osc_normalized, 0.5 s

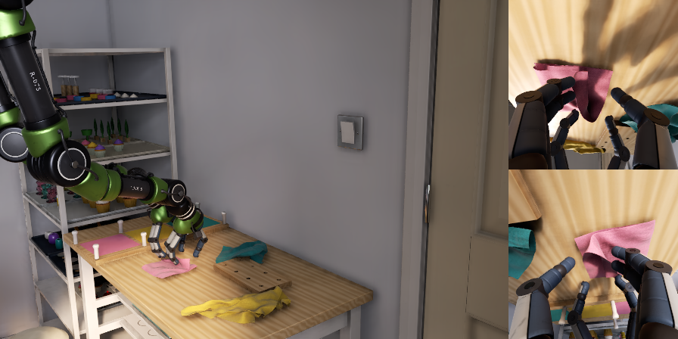R 541 -51 822, 0 26 -97, -100 6 2, 53, tips 0 -35 146, 12 34 147, -12 34 147. L 533 25 819, 0 -26 -97, 100 4 -1, 52, tips 0 35 146, 12 -34 147, -12 -34 147. Base. Camera -134 -1303 1383, 59 78 -21, 80 -60 -3

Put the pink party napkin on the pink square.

[-0.037, -0.003, -0.004, 0.000, 0.000, 0.000, 0.17, 0.000, 0.000, 0.000, 0.000, 0.000, 0.000, 0.000, 0.000, 0.000, -0.044, 0.001, -0.004, 0.000, 0.000, 0.000, 0.16, 0.000, 0.000, 0.000, 0.000, 0.000, 0.000, 0.000, 0.000, 0.000, 0.000, 0.000, 0.000]
